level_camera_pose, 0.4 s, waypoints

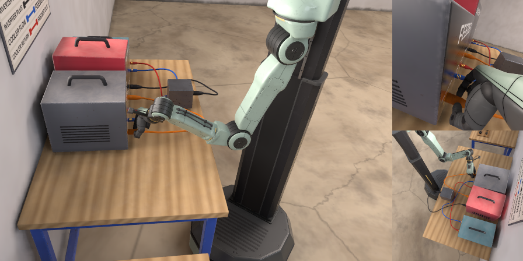R -184 869 1080, -37 93 -4, -12 0 99, 6, tips 21 38 129, 25 72 131, 8 54 76, -13 52 67. Base. Camera 1725, 5 61 79, 100 -8 0
R454717520463593496488500599006t500500500i500500500m500500500r500500500 B500500500

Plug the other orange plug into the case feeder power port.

R454717520463593496488500599009t500498500i500502500
